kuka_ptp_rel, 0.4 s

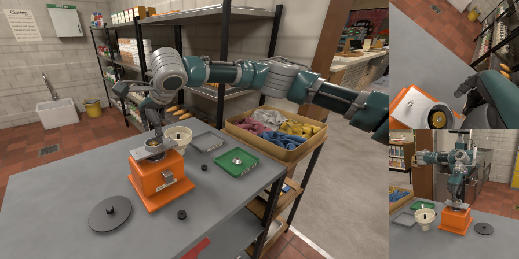R joints 100 13 -86 77 61 -90 77, 652 41 204, 0 0 -100, 97 -25 0, 48, tips 15 3 124, 15 90 125, 6 43 74, -10 40 66, -22 39 60. Torso joints 647. Base. Camera 262 326 467, 55 -69 -48, -79 -62 -1

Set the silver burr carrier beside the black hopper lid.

PTP_REL {A1 -0.55, A2 0.08, A3 -0.21, A4 0.16, A5 -0.43, A6 0.35, A7 0.26}
GRIP(48.2)
